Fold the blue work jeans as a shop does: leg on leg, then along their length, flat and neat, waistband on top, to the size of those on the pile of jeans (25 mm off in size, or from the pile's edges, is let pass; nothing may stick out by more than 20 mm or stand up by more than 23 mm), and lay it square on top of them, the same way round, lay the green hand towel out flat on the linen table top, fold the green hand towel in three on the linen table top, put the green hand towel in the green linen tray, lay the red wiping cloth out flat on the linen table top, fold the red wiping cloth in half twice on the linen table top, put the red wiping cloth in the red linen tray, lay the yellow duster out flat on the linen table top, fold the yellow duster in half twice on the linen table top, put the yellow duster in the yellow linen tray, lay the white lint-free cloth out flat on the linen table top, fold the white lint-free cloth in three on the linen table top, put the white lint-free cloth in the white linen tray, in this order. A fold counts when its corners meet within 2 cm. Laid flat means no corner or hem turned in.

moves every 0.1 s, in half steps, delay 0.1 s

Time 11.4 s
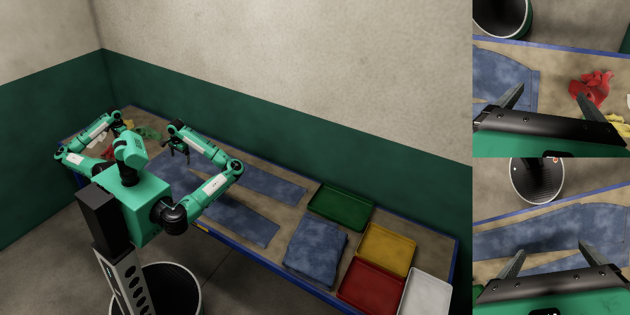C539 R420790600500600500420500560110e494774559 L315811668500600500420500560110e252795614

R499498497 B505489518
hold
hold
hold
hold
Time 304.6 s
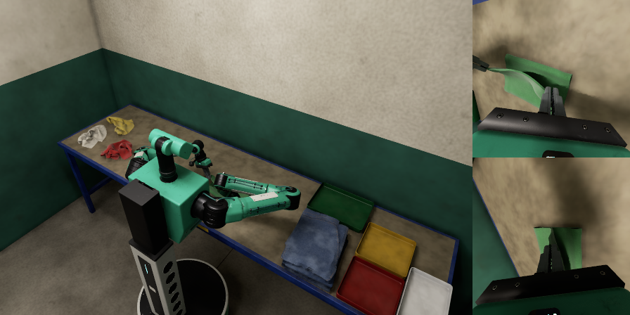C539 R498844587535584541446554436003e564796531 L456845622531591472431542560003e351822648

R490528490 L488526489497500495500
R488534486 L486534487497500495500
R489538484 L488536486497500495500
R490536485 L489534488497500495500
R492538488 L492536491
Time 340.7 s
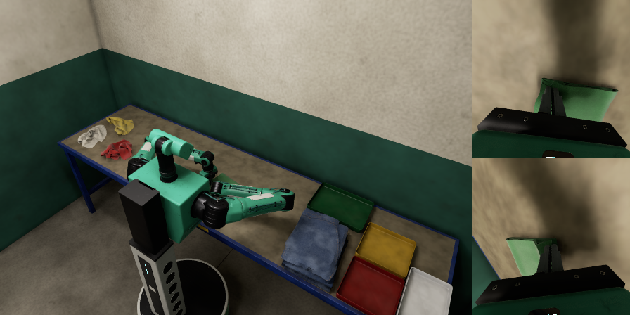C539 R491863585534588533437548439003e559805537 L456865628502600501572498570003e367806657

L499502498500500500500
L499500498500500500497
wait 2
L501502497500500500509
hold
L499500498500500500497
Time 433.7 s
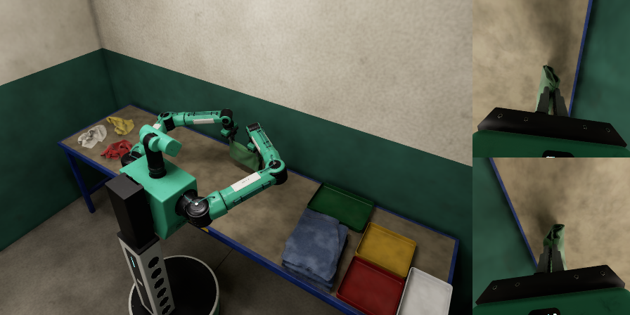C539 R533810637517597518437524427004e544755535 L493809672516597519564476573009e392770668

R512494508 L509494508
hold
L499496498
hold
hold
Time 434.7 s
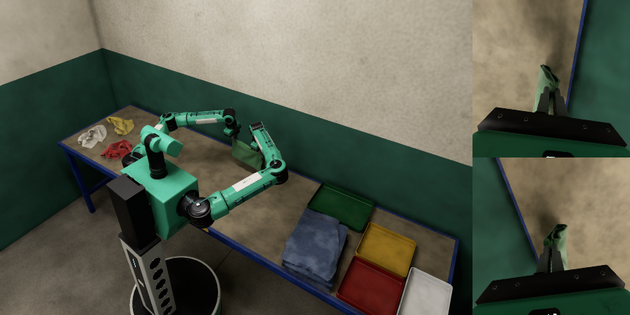C539 R538809637518597519437526426004e546756535 L498809672517596520563474573009e396770666

B504468503
B505462503
B506456504
B507451504
B508446504
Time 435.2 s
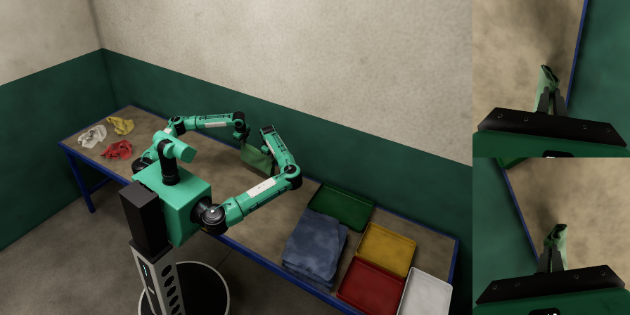C539 R554809628517597519438526426004e561756526 L513809662516596520562474574009e410770655

B508443505
B508438505
B509435505
B510432506
B510430506
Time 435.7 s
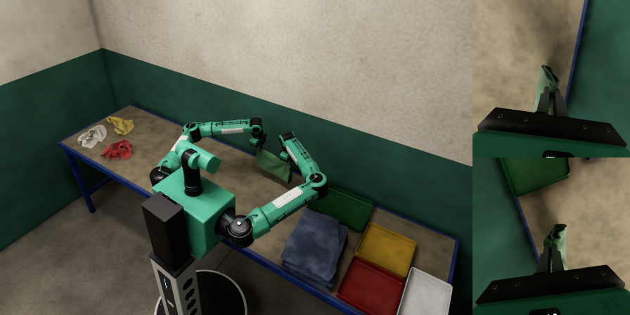C539 R579809612517597520440526425004e588756512 L538809646516596521561474575009e435770638

B510427506
B510427506
B510427506
B510426506
B510427506
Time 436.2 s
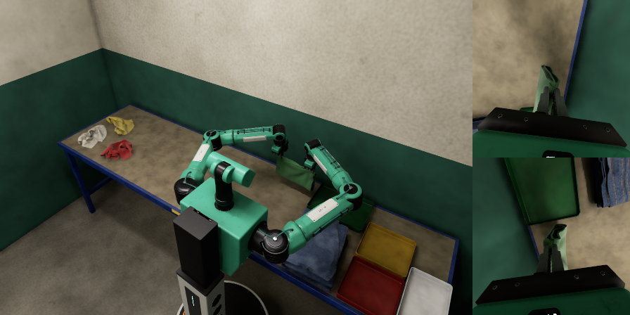C539 R608809597516597520441526423004e621756495 L565809629515596521559474576009e465770618

B510430506
B510431506
B509433506
B509436505
B509440505
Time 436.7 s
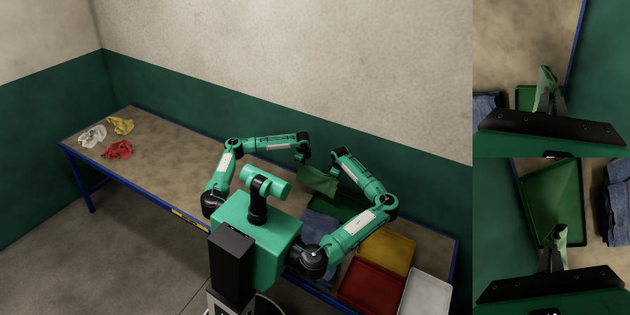C539 R641809579516597520443526422004e654756479 L598809611515596522557474578009e495770599

B508445504
B507448504
B506453504
B505458504
B505464503
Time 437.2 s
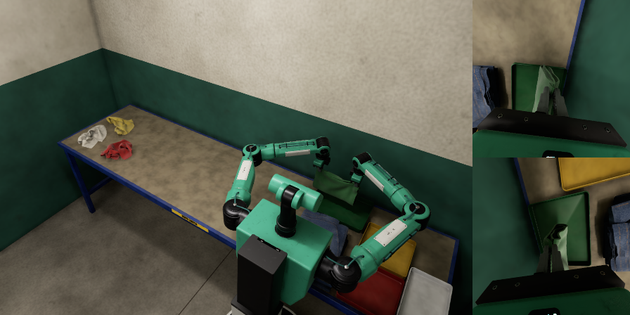C539 R662809569515597521444526421004e680756467 L619809600514596522556474579009e518770584

B504470502
B503476502
B503483502
B502489501
R496498501
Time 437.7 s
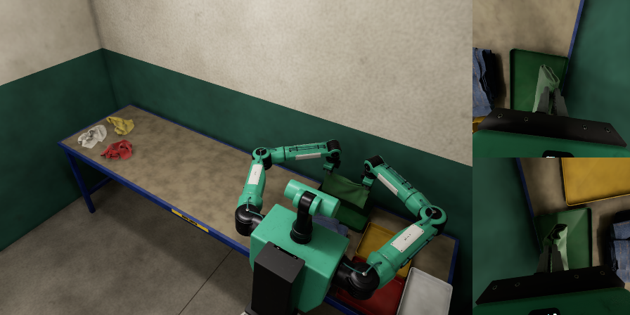C539 R675809562515597521445526421004e693756462 L632809593514596522555474579009e531770577

hold
hold
hold
hold
hold
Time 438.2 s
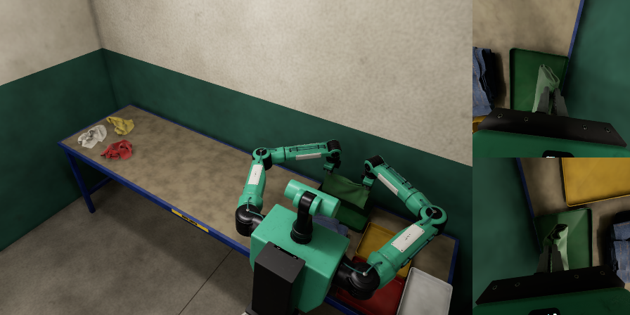C539 R675809562515597521445526421004e694756461 L632809593514596522555474579009e532770576

hold
hold
hold
hold
hold
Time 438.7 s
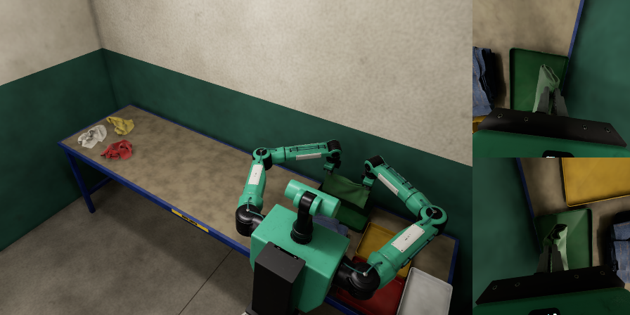C539 R675809562515597521445526421004e694756461 L632809593514596522555474579009e532770576

hold
hold
hold
hold
hold
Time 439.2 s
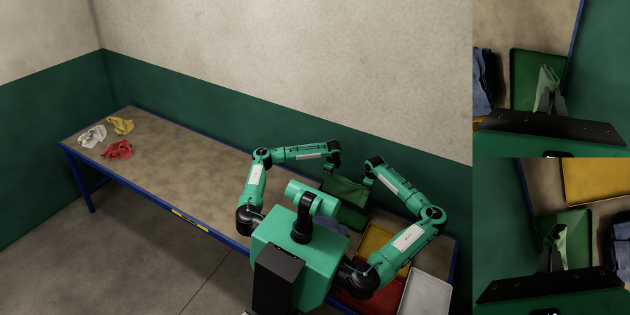C539 R675809562515597521445526421004e694756461 L632809593514596522555474579009e532770576

R505506507 L503506508
R510512517502500499500 L509514516502498499500
R516520526503498498500 L513522525503498498500
R519524531 L516526530
R519526531503500498500 L516528533502498496500
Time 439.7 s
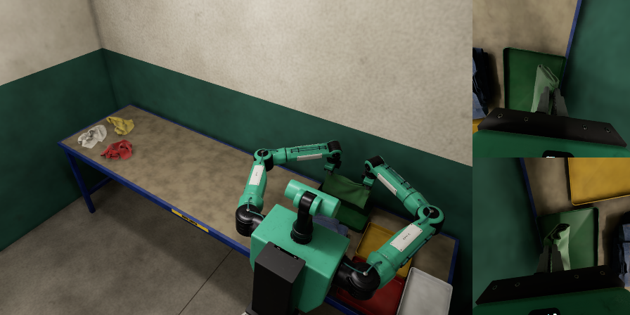C539 R678813567516596522446527421004e693758463 L634813597515596523555473579009e533771576

R519526531503500498500 L516526533
R519524531505498497500 L516526533503498498500
R517526532 L516526530503498498500
R514532524503500498500 L513532525503498498500
R512538516e487520519 L510538518
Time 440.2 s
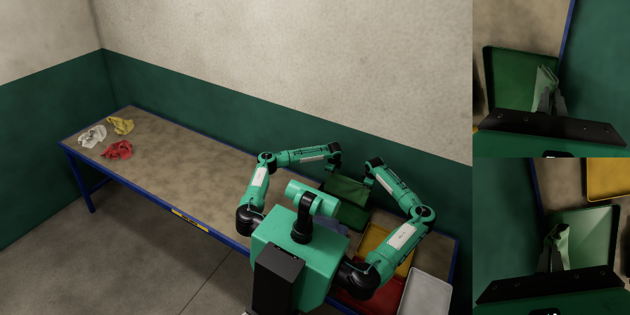C539 R683821576517596524446530421004e689764469 L639821606516596525553470579009e538776575

R505542507 L505544507
R500540500 L499544498e503520498
R493542490 L494542492502500499500
R490544485 L490542485
R489542481 L486542480
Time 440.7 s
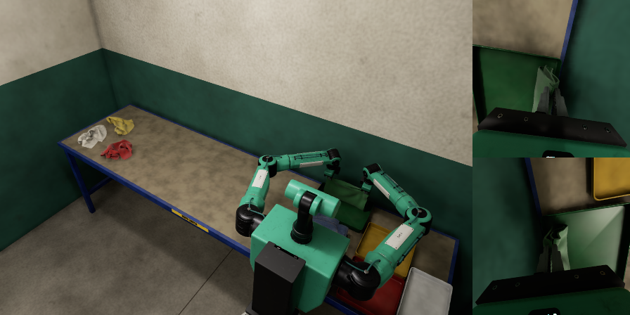C539 R684833577518595525446530421004e689769471 L639833607517595526553469579009e539781574

R484540477 L486538476
R482536474 L483536473
R481534469 L479534471
R480534468 L479532471
R478534469e509512489 L481532469
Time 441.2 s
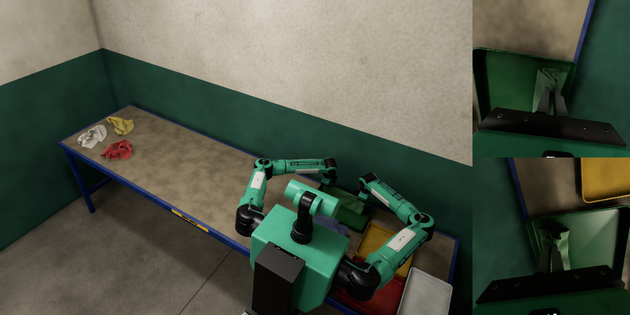C539 R679844570518595525446531421004e692774468 L635844601517595526553469579009e534787575

R481532469e508510490 L481532469
R480532468e508512490 L480532468
R477532467 L478532469e484516502
R478528469 L476528470e484510502
R478530469 L478528469
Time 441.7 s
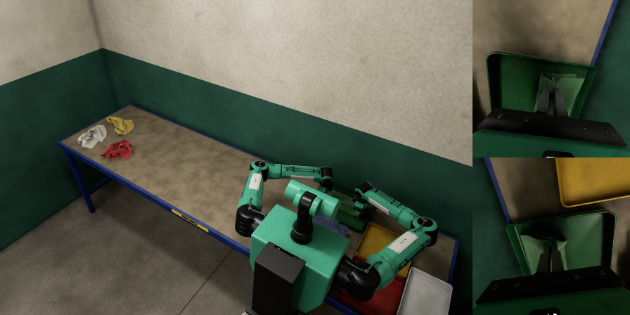C539 R674853562518595525446531422004e695776464 L630853593517595526553469579009e528791576

R478532469 L478530469
R480532468 L478532469
R481528469 L479532471
R484524477 L486526476
R488520484 L488520484
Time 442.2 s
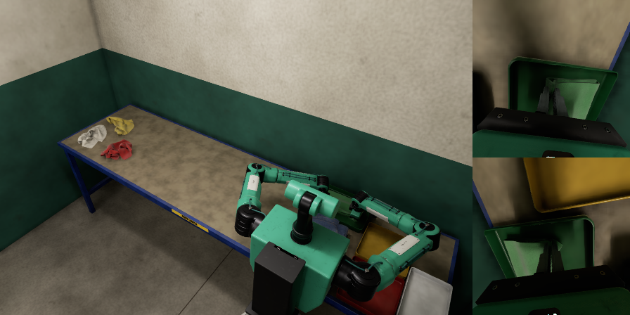C539 R669861555518595525446531422004e697780460 L625861586517595526553469579009e523795576

R493512490 L494510492
hold
L499500498
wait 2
R499500496497500502500 L496494498498500501500
R498496494495500503514 L495490496497500502515
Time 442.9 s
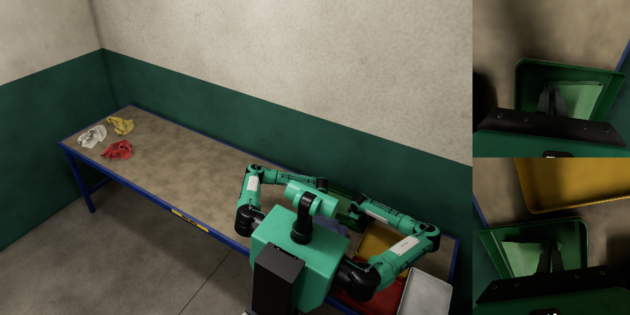C539 R668863553518595526446531422004e697781460 L623863583517595525553469579009e522797576

R498494494493500505505 L497490495495500503500
R498494494493500505507 L499490496495500503500
R499492496493500505500 L499490496493500505496
R499494496493500505519 L498492497493500505506
R498494497493500505500 L498494497493500505500
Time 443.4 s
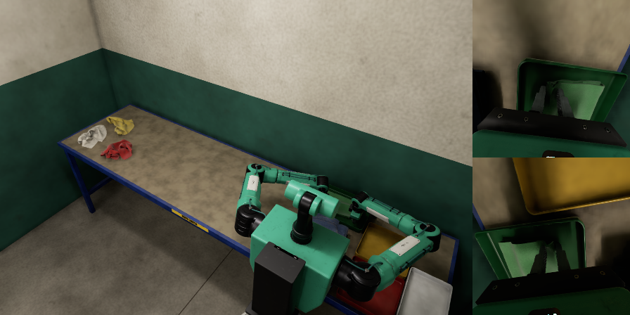C539 R667862552514597521445526420020e697781460 L623861583514597521555475580023e523796576

R496492498493500505500 L498494497493500505512
R495488496493500505500 L498490497493500505500
R497484495492500506504 L497484495492500506511
R497482495490500507500 L497482492492500506500
R495482493492500506500e494490512 L497482492492500506500
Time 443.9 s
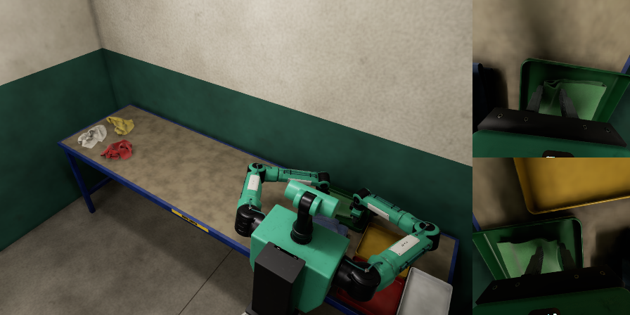C539 R667859552509599514444516419034e696780461 L622859582509599514556484581034e524795576

R495480493492500506500 L495482493492500506500e512490499
R497478492491500504500 L495478496490500507500
R498466497489500505500 L498464497490500507500
R499458498490500507505 L499456498490500507505
R500446500490500507500 L501448502492500506500
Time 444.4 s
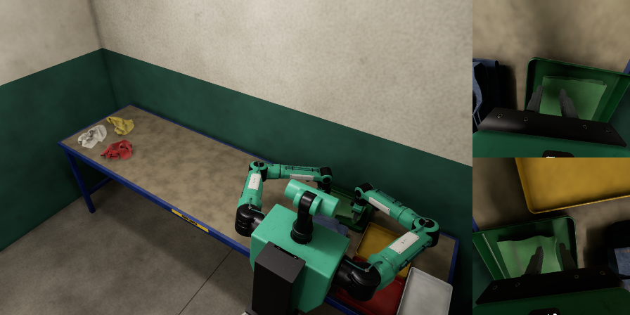C539 R666852551504600505444506418034e695776463 L622852581503600505556494582034e527792576

R502448499492500506497 L500450500492500506496
R500466500495500503500 L500466500
L499488498498500501500
hold
hold
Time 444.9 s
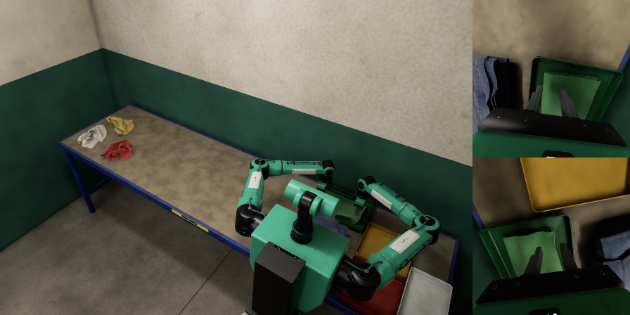C539 R666844551500600500443500418036e695773463 L622844582500600500556500583035e529788576

hold
hold
R500506507500500500506 L503506500500500500507
R503514518500500500516 L506516505500500500517
R505524528 L508524511
R506528533502500499510 L509528513500500500510
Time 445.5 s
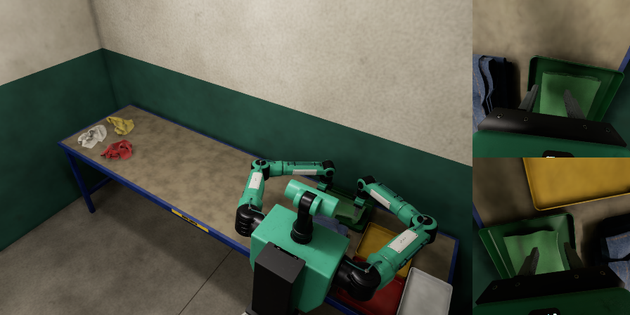C539 R667846553500600500444500417052e693774465 L623846582500600500556500583052e530789576

R504530534 L511530512
R505532528 L509532509
R504536517 L506538505e514514495
R500540507e486524515 L501544502
R498536501 L500536500
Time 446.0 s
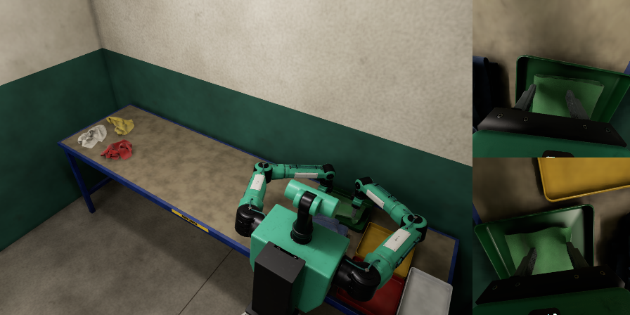C539 R668856561500600500444500417062e688780472 L625857586500600500556500583062e533793575

R500522500 L499524498
R500512497 L499512498
hold
hold
hold
R499502498 L499502498
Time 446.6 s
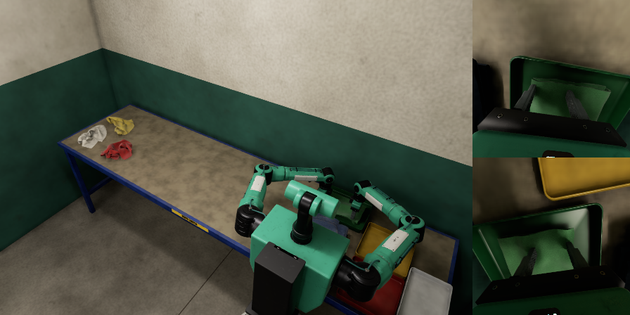C539 R668861562500600500444500417062e687783472 L625861586500600500556500583062e533795574

R499508498 L498506497
R498510497 L499508496
R498508497 L500506497
L499504498
R499504498 L499504498
